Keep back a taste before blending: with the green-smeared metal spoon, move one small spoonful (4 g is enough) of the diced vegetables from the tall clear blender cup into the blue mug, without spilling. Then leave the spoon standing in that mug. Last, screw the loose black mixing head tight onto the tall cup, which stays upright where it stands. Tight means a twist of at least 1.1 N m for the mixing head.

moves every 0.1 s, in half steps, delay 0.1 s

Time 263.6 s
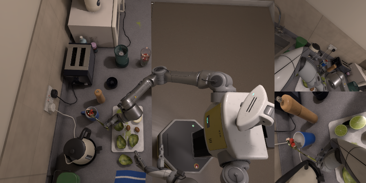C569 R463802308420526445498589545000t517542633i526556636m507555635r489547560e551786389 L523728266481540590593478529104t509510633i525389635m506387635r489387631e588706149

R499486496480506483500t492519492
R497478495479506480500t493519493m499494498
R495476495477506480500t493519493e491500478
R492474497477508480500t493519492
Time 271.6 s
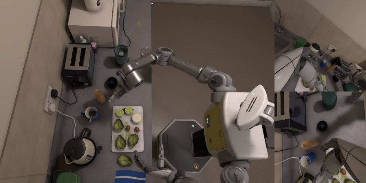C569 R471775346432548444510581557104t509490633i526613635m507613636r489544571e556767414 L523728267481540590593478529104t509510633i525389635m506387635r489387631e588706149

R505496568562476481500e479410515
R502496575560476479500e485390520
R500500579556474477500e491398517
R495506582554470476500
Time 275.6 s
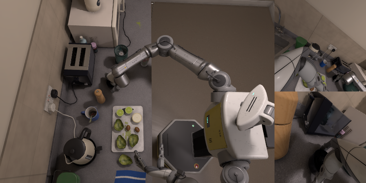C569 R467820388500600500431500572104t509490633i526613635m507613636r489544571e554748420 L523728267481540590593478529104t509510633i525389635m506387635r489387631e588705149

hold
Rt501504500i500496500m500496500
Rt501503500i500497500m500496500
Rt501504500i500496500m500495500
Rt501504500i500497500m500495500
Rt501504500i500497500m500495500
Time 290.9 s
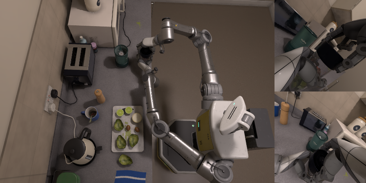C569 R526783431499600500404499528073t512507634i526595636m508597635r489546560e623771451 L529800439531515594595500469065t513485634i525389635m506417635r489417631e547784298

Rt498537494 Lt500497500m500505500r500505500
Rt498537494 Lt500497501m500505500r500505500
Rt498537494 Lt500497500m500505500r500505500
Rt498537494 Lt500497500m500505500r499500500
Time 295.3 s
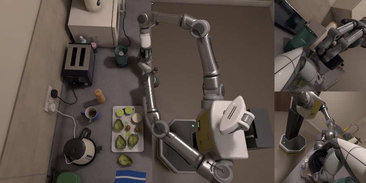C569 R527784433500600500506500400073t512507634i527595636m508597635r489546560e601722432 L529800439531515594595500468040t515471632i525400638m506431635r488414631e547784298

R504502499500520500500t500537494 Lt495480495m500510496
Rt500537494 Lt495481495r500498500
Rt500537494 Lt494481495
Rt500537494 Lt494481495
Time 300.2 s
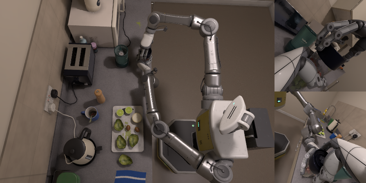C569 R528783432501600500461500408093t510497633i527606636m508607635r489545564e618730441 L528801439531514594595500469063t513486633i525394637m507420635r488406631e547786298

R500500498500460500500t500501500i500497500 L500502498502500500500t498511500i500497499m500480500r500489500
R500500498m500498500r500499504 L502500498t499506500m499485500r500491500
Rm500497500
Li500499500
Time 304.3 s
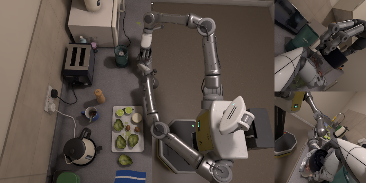C569 R527784432500600500475500403072t512509634i526596635m507599635r489547560e612724437 L528802438531512594595500469039t513482633i525421635m507433636r489425631e547788297

R505500497500536500500t501537493m500479497 Lt502478497i499511498m499505497r500503499
R505500497500534500500t501537493e535534522 Lt503467491i498518496m499509495r500505499
R505500497500522500500t501537493 Lt503468490i498518495m499510495r500505499
R505500497500510500500t501537493 Lt502472491m500510495r500505499
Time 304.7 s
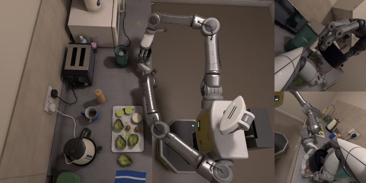C569 R527784431500600500453500412072t512509634i527595635m508599635r489547560e620731442 L529802439532512594595500468027t515473632i524424634m506435635r489427631e547788298

Rt501537493 Lt501475493r500506499
R504500499500504500500t501537493 Lt500476493
Rt501537493 L499496496t500475494
R504500499500516500500t501537493e509488495 Lt500474493i499513497m499508497r500506498
R504500499500532500500t501537493 Lt500474493
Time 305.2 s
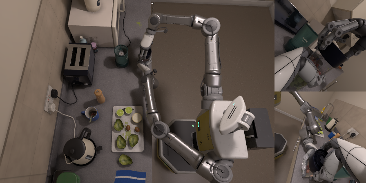C569 R527784431500600500452500413072t512509634i527595635m508599635r489547560e621731442 L529802439533512594594500467025t515472632i524426633m507436634r489429631e547787298

R504500499500542500500t502537493 Lt500474493
R504500499500542500500t502537493 Lt499476494i499513498
R504500501502532500500t502537493 Lt499477494m500505498
Rt502537493 Lt499476493
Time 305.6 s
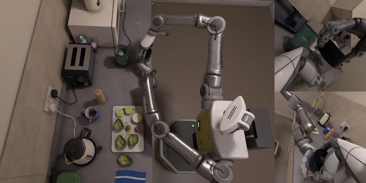C569 R527784430500600499433499426072t512509634i529595635m510599635r489547560e625722437 L529802439533512594594500466022t515471631i524427633m506439633r488432630e547787298

Rt502537493 Lt499475493i499512498m500503499
Rt502537493 Lt498475493
Rt503537493m496478497 Lt498475493
R504500503502522498500t503537493 Lt498475493
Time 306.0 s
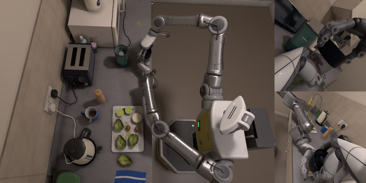C569 R527784430499600499430499429072t512509634i529595635m510599635r489547560e626720436 L529802439534512593594500465023t515472632i524427633m506439633r488432630e547785298

R504500503502536498500t503537493 Lt498475493
R504500501502532498500t504537493 Lt498475493
R504500503502520500500t504537493 Lt497475493
Rt504537493 Lt497475493
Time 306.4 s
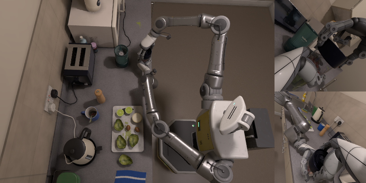C569 R528784430500600499422499438072t512510634i529595635m510599635r489547560e628716434 L529802439535512593594499465023t515472632i524427633m506439633r488433630e547785298

Rt504537493 Lt497475493
Rt505537493 Lt497478494i499510498m500502499
Rt505537493 Lt498491498i500504499m500501499r500501500
R504500503502508498500t505537493 Lt500501500i500499500m500499500r500499500
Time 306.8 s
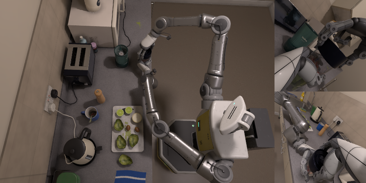C569 R527784430499600499421498439072t512510634i529595635m510599635r489547560e629716434 L529802439535512593594499465023t515472632i524427633m506439633r488433630e547785298

R504500501502504498500
R504500499502500498500 Lt500499500i500499500
R505500497502498498500 Lt500499500m500500499r500499500
R504500499502498498500 Lt500499500i500498500m500498500r500498500
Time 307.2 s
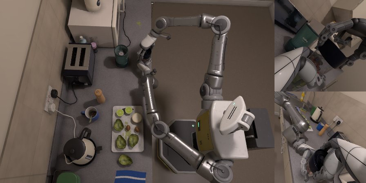C569 R527784430499600499421498438072t512510634i527596635m507599635r489547560e629716434 L528802438533512594594500467029t514476632i524424633m506437634r488431630e547786298

Lt499504500i500493501m500492500r500493500
R504500499 Lt498510501i500486502m500487501r500487501
L499498492t497516502i500484502m500478502r500486501
L499496482t497515502i500487501m500478502r500485501
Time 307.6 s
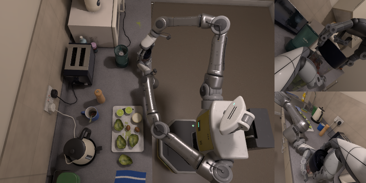C569 R527784430499600499422499437072t512509634i526596635m507599635r489547560e628716434 L528802438531512594595500469041t514480632i525417635m506429634r488424630e547788297

R504500499 L493494468t498511501i500490500m500482501r500486500
L489492456t499509500i500490500m500487500r500486500
Rt505537494 L486492445t499509500i500489500m500489500r500487500
Rt505537494 L485490441t498510500i500491501m500489500r500488500
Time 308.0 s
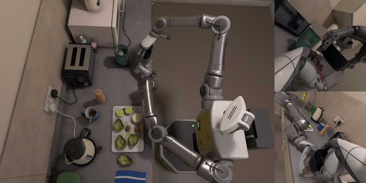C569 R528784430499600499422499437072t512509634i526596635m507599635r489547560e628716434 L526801432531512594595500469078t511497634i525400636m506405636r488405631e543790291

Rt505537493 L484490437t498510499i500492500m500489500r500490500
Rt505537493 L486488435i500495499m500489500r500491500
Rt505537493 L489486427498500498500r500494500
Rt505537494 L494482420494498497500
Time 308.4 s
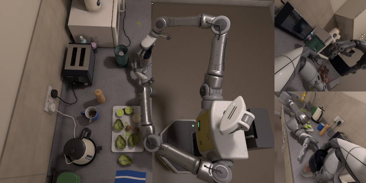C569 R528784430499600499422499438072t512509634i526596635m507599635r489547560e628716434 L522800419530512595595500470103t509509633i525389635m506391636r488390632e536792278

Rt505537494 L498476409492496497500
Rt505537493 L502474401493496495500e467478412
Rt505537493m500479498 L504472397491496494500e470470408
Rt505537493 L506472398491496494500e476466411
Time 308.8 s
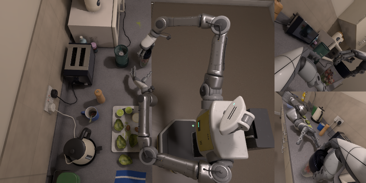C569 R528784430499600499422499438072t512509634i526596635m506599635r489547560e628716434 L521796400527516595596496473104t509510633i524391636m506387636r488387632e529791260

Rt504537493 L505472404491496494500e483466418
Rt504537493 L506474414493496495500e488466425
Rt504537493m500479497 L505480432494498497500
Rt504537493 L503488454494498497500
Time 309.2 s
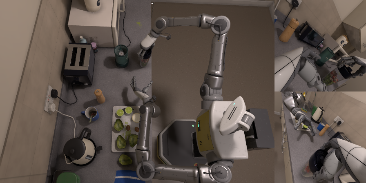C569 R528784430499600499422499438072t512509634i526596635m507599635r489547560e628716434 L521790380523521595597490478104t509510633i524391636m506387636r488387632e525786241

Rt504537493 L504492476
Rt504537493 L503496492
Rt504537493
Rt504537493
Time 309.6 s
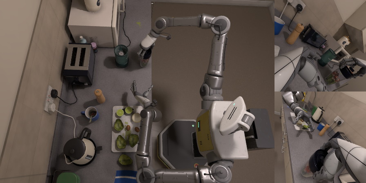C569 R528784430499600499422499437072t512509634i526596635m507599635r489547560e628716434 L521789374522523595597489480104t509510633i524391636m506387636r488387632e524783236

Rt504537493
R504498499t504537493
R504496499500496500500t504537493
R506494501500488500500t504537493
R506492503500478500500t504537493
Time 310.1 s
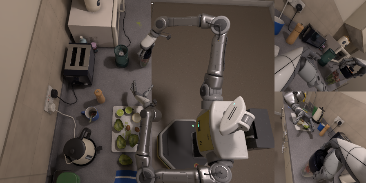C569 R528784430500600499423499436072t512509634i526595635m507599635r489547560e628717434 L521789374523523595597489480104t509510633i524391636m506387636r488387632e524783236

R503492505502470500500t504537493
R503494505502466500500t504537493
R505494505500464500500t504537493
R505496505500462500500t503537493e466572535
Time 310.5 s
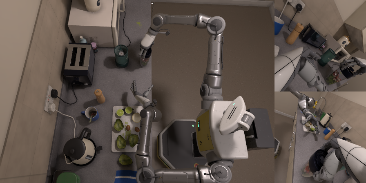C569 R528783432500600500440500420072t512509634i526595635m507599635r489547560e625723438 L521789374523523595597488480104t509510633i524391636m506387636r488387632e524783236

R509496507500466500500t503537493
R511496508500472500500t503537493
R510494504500472500500t503537493
R508492499500468500500t503537493
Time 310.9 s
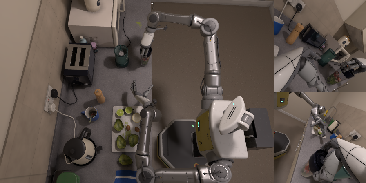C569 R528784434500600499461499408072t512509634i526595635m507599635r489547560e619732442 L521789374523523595597488480104t509510633i524391636m506387636r488387632e524783236

R506494501502466500500t503537493
R503496505502464500500t503537493
R503498507500462500500t503537493
R505496507500462500500t503537493
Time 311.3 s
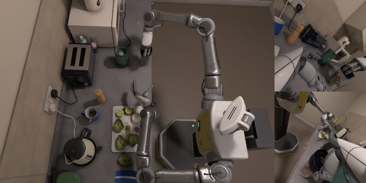C569 R529783435500600499487499401072t512509634i526595635m507599635r489547560e611724437 L521789374523523595597488480104t509510633i524391636m506387636r488387632e524783236

R505496507502464500500t503537493
R505492505502464500500t503537493
R505494505502464498500t503537493
R503494505500464498500t503537493
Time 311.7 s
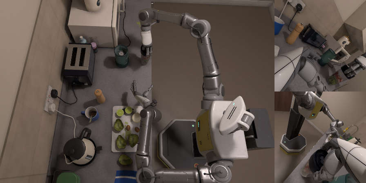C569 R529783437500600499514499401072t512509634i526595635m507599635r489547560e601722432 L521789374523523595597489480104t509510633i524391636m506387636r488387632e524783236

R503496505500464500500t503537493
R504498503502472500500t503537493
R506500501502482500500t503537493
R504500499t503537493
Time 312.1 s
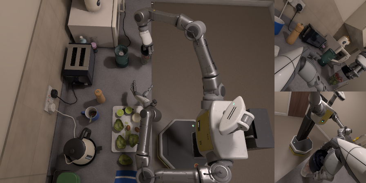C569 R529783439500600499537499407072t512509634i526595635m507599635r489547560e594721429 L521789374523523595597488480104t509510633i524391636m506387636r488387632e524783236

Rt503537493
Rt502537493
Rt502537493
Rt502537493
Rt502537493
R502500498t501528496i498485499m500484498
Rt500510500i499495500m500495500
Rt500499500i500501500m500501500
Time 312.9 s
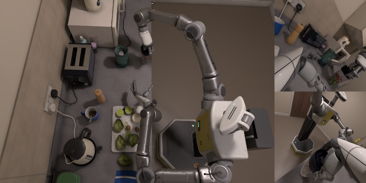C569 R529784439500600499538499408072t512509634i526595635m507599635r489547560e593722428 L521789374523523595597489480104t509510633i524391636m506387636r488387632e524783236

hold
Ri500501500m500501500
Rt500501500i500501500m500501500
Rt500498500i500503500m500503500
R505498497t499493499i500507500m500506500r500499503
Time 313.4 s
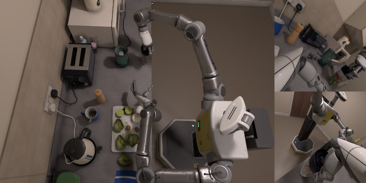C569 R529784439500600499538499408077t511507634i526598635m507601635r489547560e592722428 L521789374523523595597489480104t509510633i524391636m506387636r488387632e524783236

Rt498489499i499510500m500509500r500497506
Rt498489500i499510500m500509500r500497507
Rt498490500i499507499r500498507
Rt499493500
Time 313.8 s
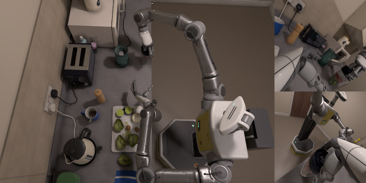C569 R529784439500600499538499408101t509495633i526611635m507611635r489544567e593722428 L521789374523523595597489480104t509510633i524391636m506387636r488387632e524783236

Rr500500503
Rt500499500
Ri501505498
Ri501506498
hold
R503490496i501506498
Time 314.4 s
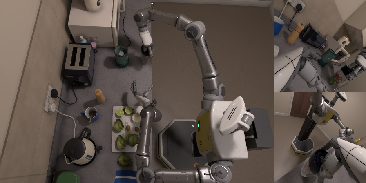C569 R529784439500600499538499408104t509490633i525609636m507613635r489543571e593722428 L521789374523523595597489480104t509510633i524391636m506387636r488387632e524783236

R503480496i500503499
R503466496i500501500
R505454497
R507444497
